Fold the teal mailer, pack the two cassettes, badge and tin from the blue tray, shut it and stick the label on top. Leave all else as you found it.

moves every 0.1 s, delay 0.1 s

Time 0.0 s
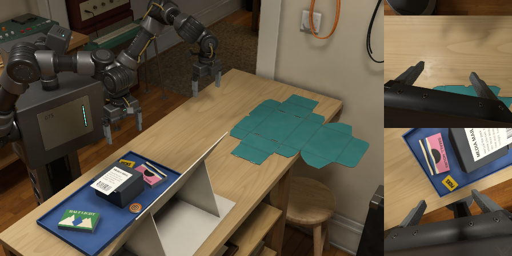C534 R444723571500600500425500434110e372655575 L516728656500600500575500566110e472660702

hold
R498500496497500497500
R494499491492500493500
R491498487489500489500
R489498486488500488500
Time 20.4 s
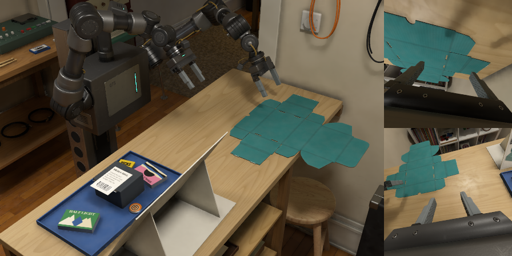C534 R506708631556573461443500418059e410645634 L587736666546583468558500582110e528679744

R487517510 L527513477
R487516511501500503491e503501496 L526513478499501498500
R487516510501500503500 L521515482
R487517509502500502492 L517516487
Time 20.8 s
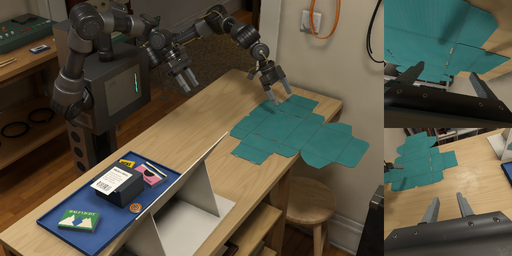C534 R501715636553576462442500418042e411645633 L597742657547582466558500581110e531685733

R487517509502500502500e505503493 L514517491
R487516510502500502491e508504490 L514516492
R487516510501500502500 L514516491
R486516510501500502492 L513516491
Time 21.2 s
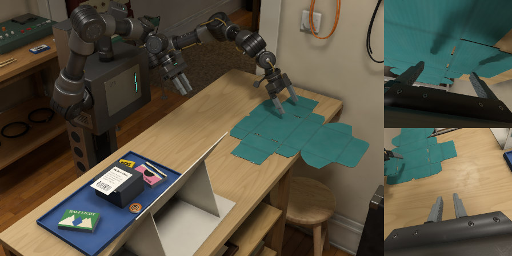C534 R496722640552578464442500418025e413646630 L602749653547581466559500581110e533690727

R485516510501500503500e508504495 L508511495
R486517510502500503492e513507491 L503505498
R486517509 L501504500
R487517509501501502492 L500505500
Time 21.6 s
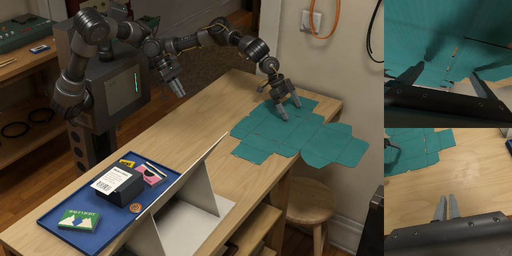C534 R490729644549580465442500418008e416648628 L605752651547581466559500581110e534693724

R486516511501501503500 L499505500
R487515510 L499504500
R492510506501500501500
hold
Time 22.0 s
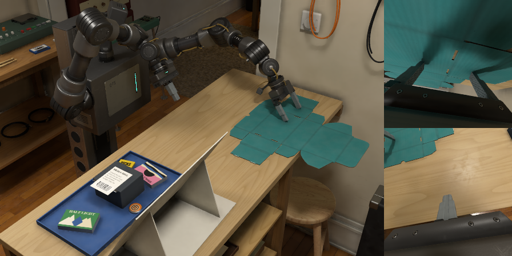C534 R485734648547581466441500419000e418648630 L604754651548581466559500581110e534694725

hold
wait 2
L497502500
L493502501
L491502502501500501500
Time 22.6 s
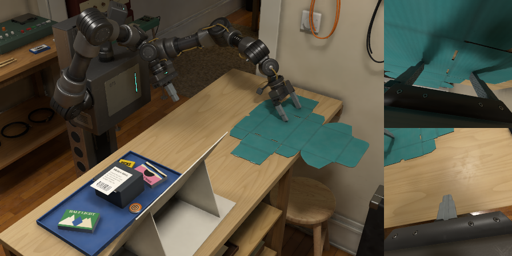C534 R486734648547582466442500419000e418648630 L604754651548581466558500581110e534694726

L490502502502500502500
L485502504503500504500
L477502505504500506500
R499500500 L473502507504500507500
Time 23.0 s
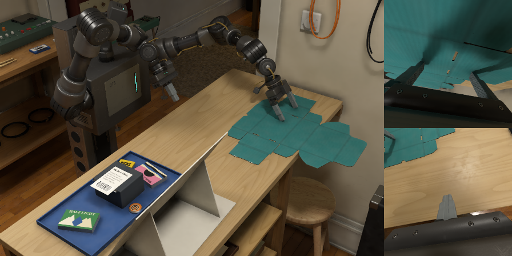C534 R486734648547582466442500419000e418648629 L599754653545583468558500581110e534692727

L472502507504500507500
L472502507505500506500
L471502507505500506500e495489502
L471502506504500507500
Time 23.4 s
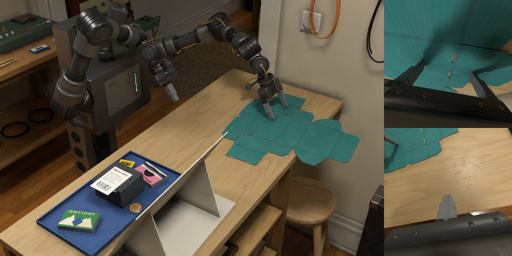C534 R485735648547582466442500419000e418648629 L588754656539588473558500581110e532688729

L471502507504500507500
L470502508505500508500
L469502509505500508500
L468503509505500508500
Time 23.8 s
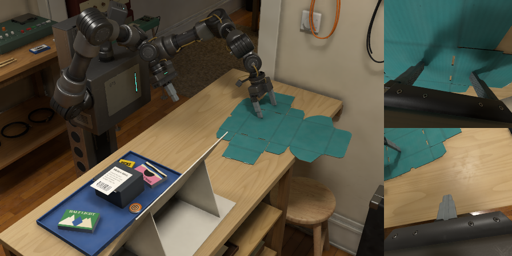C534 R485735648547582466442500419000e418648629 L576754659530593479558500582110e531685731

L468503509505501508500e495493501
L468503508506501508500
L468503508506500508500
L468504508505500508500
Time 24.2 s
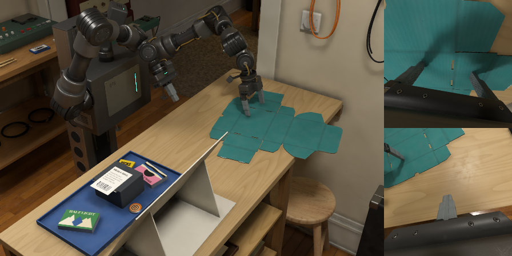C534 R485735648547582466442500419000e417648629 L564754663521597485558500581110e529682731

L469504508505500508500e495491499
L469503508505500508500e492487498
L469503507505500507500
L470503507504500506500
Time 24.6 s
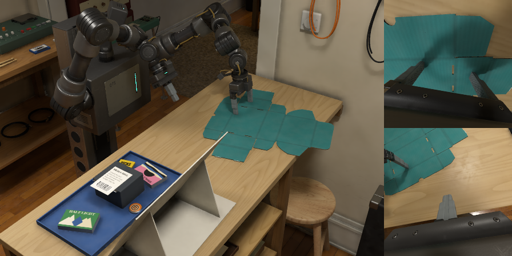C534 R485734648547582466442500419000e418648629 L552755667511599492558500582110e527678732

L470502508504501506500
L470501508504501506500e494492501
L470501507504500506500e490488500
L476501505
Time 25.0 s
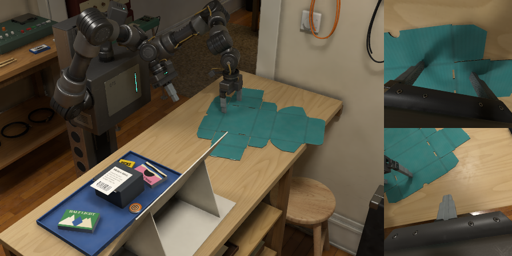C534 R485735648547582466442500419000e418648629 L540755670504600497558500581110e525675733

L482501504502500502500
L487501503
L487501503501500501500
L487501503
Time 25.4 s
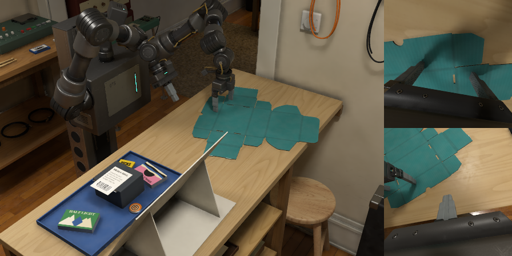C534 R485734648547582466442500419000e417648629 L533755672501600499558500582110e524674734

L488501503501501501500
L493501502
L497501501
hold
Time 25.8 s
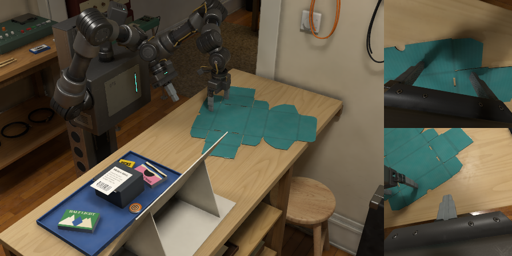C534 R485735648547582466442500419000e417648629 L529755674500600500558500581110e524674735

hold
R518505493501497501500 L500498500
R536510486501495502500 L500494500
R545514481501494503500 L501492499
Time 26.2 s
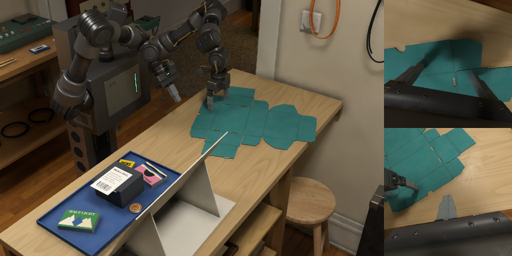C534 R492736645547583469444500417000e422651626 L528754674500600500558500581110e524674735

R544515481501493502500 L504492498
R544514482501493502500 L516494497498498496500e497496500
R545514481501493501500 L529497494496495493500
R544514481501494502500e522518492 L538499492495494492500
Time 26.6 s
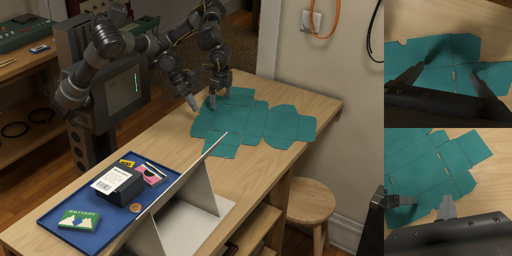C534 R510742637547585474452500412000e433659619 L534752672505600498556499583110e523672735

R544515481501494502500e512506513 L541500492495494492500
R544515481501493502500e507499533 L539498492495494491500
R540512483501493501500e509501537 L535498493495495491500
R525510488e509504523 L523500495497497494500
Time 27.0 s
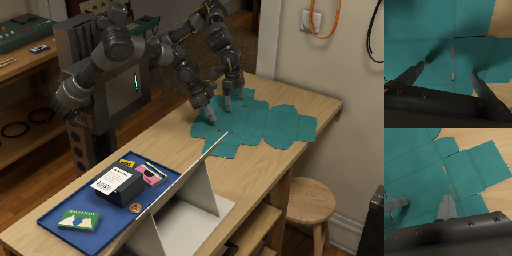C534 R527748629546587480460499408000e438662628 L550751668516598491549500587110e524674734

R510510495 L510505497
R501510499 L502507499
R499509501 L499506500499500499500
R500510501 L500507501
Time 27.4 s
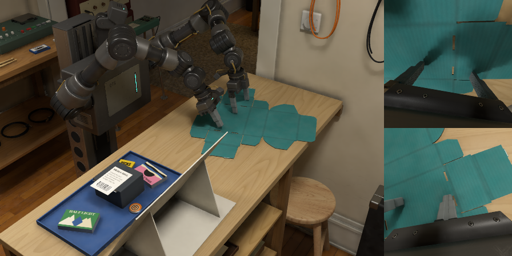C534 R529752627546587481461500408000e440663630 L552753667518598490548500588110e525676734

R499509501 L500507501
R496506501500501500500e501502494 L498505500500501500500
R491504502500502500500 L496504500501502501500
R486504503500503501500e498500491 L492504501501503501500
